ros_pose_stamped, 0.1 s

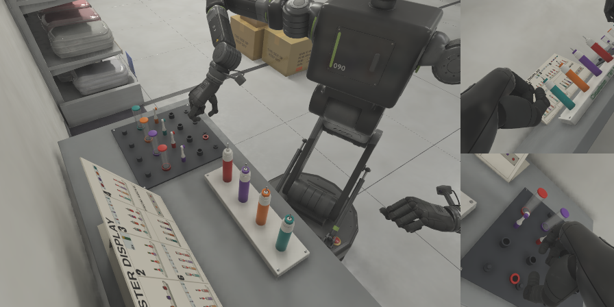R 331 -370 103, 0 1 -100, 95 -32 0, 18, tips 17 24 106, 17 70 108, 6 43 74, -10 40 66, -22 39 60. L 386 249 118, 55 -57 -61, -24 59 -77, 0, tips 35 -65 102, 21 -42 64, 6 -40 64, -10 -38 59, -22 -37 55. Base. Camera 916 159 741, -57 -40 -72, -59 80 2
right_pose: {position: {x: 0.3310, y: -0.3697, z: 0.1027}, orientation: {x: -0.814, y: -0.581, z: -0.001, w: 0.003}}
right_gripper: {position: 0.0176}
right_thumb: {thumb_x: 0.0171, thumb_y: 0.0239, thumb_z: 0.1064}
right_index: {index_x: 0.0169, index_y: 0.0698, index_z: 0.1076}
right_middle: {middle_x: 0.0063, middle_y: 0.0433, middle_z: 0.0741}
right_ring: {ring_x: -0.0098, ring_y: 0.0403, ring_z: 0.0659}
right_little: {little_x: -0.0216, little_y: 0.0389, little_z: 0.0597}
left_pose: {position: {x: 0.3861, y: 0.2488, z: 0.1182}, orientation: {x: -0.237, y: 0.864, z: -0.389, w: 0.213}}
left_gripper: {position: 0.0000}
left_thumb: {thumb_x: 0.0347, thumb_y: -0.0651, thumb_z: 0.1022}
left_index: {index_x: 0.0207, index_y: -0.0422, index_z: 0.0637}
left_middle: {middle_x: 0.0058, middle_y: -0.0398, middle_z: 0.0642}
left_ring: {ring_x: -0.0099, ring_y: -0.0377, ring_z: 0.0588}
left_little: {little_x: -0.0221, little_y: -0.0374, little_z: 0.0549}
base: {forward: 0.0000, left: 0.0000, turn_left: 0.000}

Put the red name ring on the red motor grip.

right_pose: {position: {x: 0.3193, y: -0.3812, z: 0.0634}, orientation: {x: -0.821, y: -0.571, z: 0.000, w: -0.001}}
right_gripper: {position: 0.0181}
right_thumb: {thumb_x: 0.0171, thumb_y: 0.0238, thumb_z: 0.1064}
right_index: {index_x: 0.0169, index_y: 0.0698, index_z: 0.1069}
right_middle: {middle_x: 0.0063, middle_y: 0.0433, middle_z: 0.0739}
right_ring: {ring_x: -0.0098, ring_y: 0.0403, ring_z: 0.0660}
right_little: {little_x: -0.0215, little_y: 0.0389, little_z: 0.0597}
left_pose: {position: {x: 0.3862, y: 0.2488, z: 0.1181}, orientation: {x: -0.238, y: 0.865, z: -0.388, w: 0.212}}
left_thumb: {thumb_x: 0.0347, thumb_y: -0.0649, thumb_z: 0.1014}
left_middle: {middle_x: 0.0058, middle_y: -0.0398, middle_z: 0.0641}
left_ring: {ring_x: -0.0100, ring_y: -0.0377, ring_z: 0.0587}
left_little: {little_x: -0.0217, little_y: -0.0371, little_z: 0.0549}
base: {forward: -0.0001, left: -0.0001, turn_left: 0.000}
